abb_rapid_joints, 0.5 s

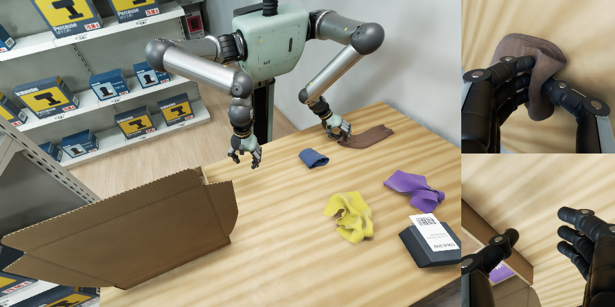R joints 126 52 -128 108 -76 18 81, 502 -332 185, 0 0 -100, 50 87 0, 45, tips 0 -32 145, 23 31 147, 0 31 147, -23 30 147. L joints 102 -6 -144 122 -79 -26 -97, 452 211 22, 50 47 -73, -53 -50 -68, 8, tips 0 11 142, 23 -12 145, 0 -14 146, -23 -13 145. Torso joints 735. Base. Camera 983 -494 805, -65 15 -74, 35 93 -12
T_ROB_R: MoveAbsJ [125.8,52.2,-127.7,108.0,-75.7,17.5,80.7], vmax, fine, tool0;
T_ROB_R: g_MoveTo 45.0;
T_ROB_R: Set_thumb [0.0,-32.0,145.1];
T_ROB_R: Set_index [23.0,30.5,146.7];
T_ROB_R: Set_middle [0.0,30.7,146.8];
T_ROB_R: Set_ring [-23.0,30.3,146.6];
T_ROB_L: MoveAbsJ [102.2,-5.5,-144.5,121.9,-79.1,-26.5,-96.9], vmax, fine, tool0;
T_ROB_L: g_MoveTo 8.0;
T_ROB_L: Set_thumb [0.0,11.4,141.8];
T_ROB_L: Set_index [23.0,-12.3,144.9];
T_ROB_L: Set_middle [0.0,-14.3,145.7];
T_ROB_L: Set_ring [-23.0,-13.1,145.4];
Set_torso [735.5];
Set_base [0.0,0.0,0.0];

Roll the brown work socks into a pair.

T_ROB_R: g_MoveTo 44.8;
T_ROB_R: Set_thumb [0.0,-31.4,145.1];
T_ROB_R: Set_index [23.0,29.8,146.7];
T_ROB_R: Set_middle [0.0,30.8,146.7];
T_ROB_R: Set_ring [-23.0,29.6,146.5];
T_ROB_L: MoveAbsJ [108.7,8.3,-141.2,124.6,-68.3,-23.3,-112.8], vmax, fine, tool0;
T_ROB_L: g_MoveTo 0.0;
T_ROB_L: Set_thumb [0.0,6.2,141.2];
T_ROB_L: Set_index [23.0,-10.6,144.9];
T_ROB_L: Set_middle [0.0,-11.0,144.4];
T_ROB_L: Set_ring [-23.0,-10.3,144.3];
